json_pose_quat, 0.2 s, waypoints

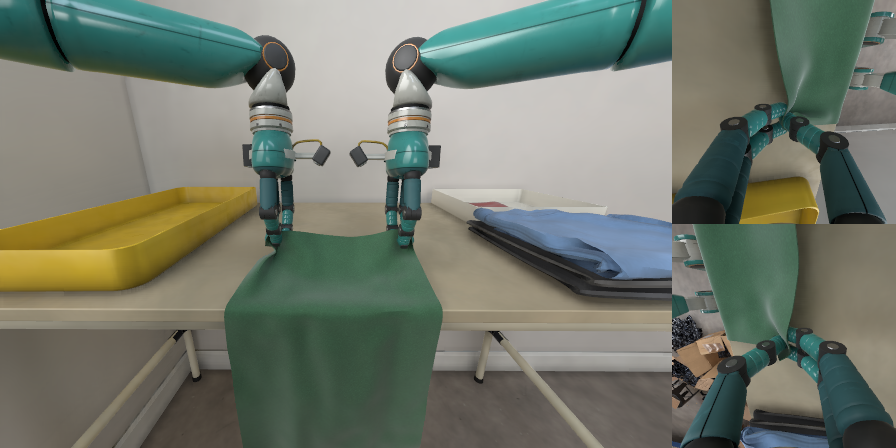R 531 -101 52, -17 2 -99, 99 0 -17, 0, tips 0 -6 146, 12 4 148, -12 5 147. L 531 90 54, -16 -1 -99, -99 1 16, 0, tips 0 3 145, 12 -4 147, -12 -2 146. Base. Head 0 17. Camera 189 0 176, 96 0 -29, 0 -100 0
{"right": {"position": [0.531, -0.101, 0.052], "rotation": [0.065, -0.706, -0.703, 0.053], "gripper": 0.000, "thumb": [0.000, -0.006, 0.146], "index": [0.012, 0.004, 0.148], "middle": [-0.012, 0.005, 0.147]}, "left": {"position": [0.531, 0.090, 0.054], "rotation": [0.062, 0.702, -0.708, -0.052], "gripper": 0.000, "thumb": [0.000, 0.003, 0.145], "index": [0.012, -0.004, 0.147], "middle": [-0.012, -0.002, 0.146]}, "base": [0.000, 0.000, 0.000], "head": [0.002, 0.298]}

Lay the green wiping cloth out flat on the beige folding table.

{"right": {"position": [0.565, -0.101, 0.047], "rotation": [0.048, -0.706, -0.706, 0.029], "thumb": [0.000, 0.010, 0.139], "index": [0.012, -0.010, 0.141], "middle": [-0.012, -0.007, 0.141]}, "left": {"position": [0.566, 0.089, 0.049], "rotation": [0.044, 0.703, -0.709, -0.025], "thumb": [0.000, -0.012, 0.137], "index": [0.012, 0.010, 0.140], "middle": [-0.012, 0.008, 0.141]}, "base": [0.001, 0.000, 0.000], "head": [0.013, 0.289]}
